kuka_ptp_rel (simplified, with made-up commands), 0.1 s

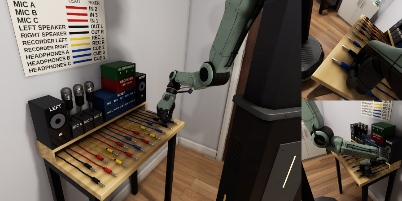R joints -4 13 65 29 -100 -126, 438 111 -2, 0 -1 -100, -63 77 -1, 0, tips 22 46 128, 25 66 130, 8 54 76, -13 52 68. Torso joints 789. Base. Camera -464 469 539, 88 -25 -39, -27 -96 2

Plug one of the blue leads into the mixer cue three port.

; hold
